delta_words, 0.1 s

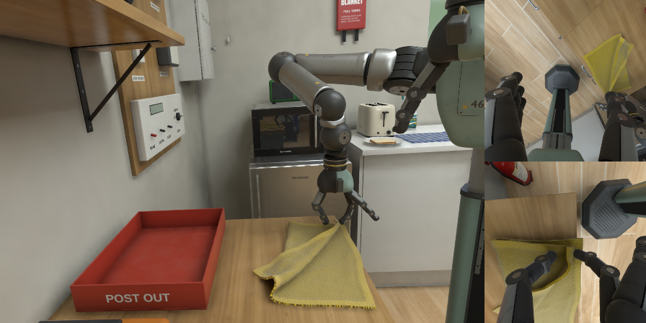R 227 381 757, 0 100 1, 100 0 -5, 26, tips 0 -23 145, 23 102 129, 0 21 147, -23 102 129. L 289 78 402, 0 100 0, -67 0 74, 126, tips 0 76 145, 23 -74 147, 0 -74 147, -23 -74 147. Camera 414, -2 26 97, 100 7 0

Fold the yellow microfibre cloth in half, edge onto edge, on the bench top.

R right 1 up 17 near 1 tipaway 1 tipright 2 close 1t500500500i500500500m500500500r500500500 L right 0 tipaway 0
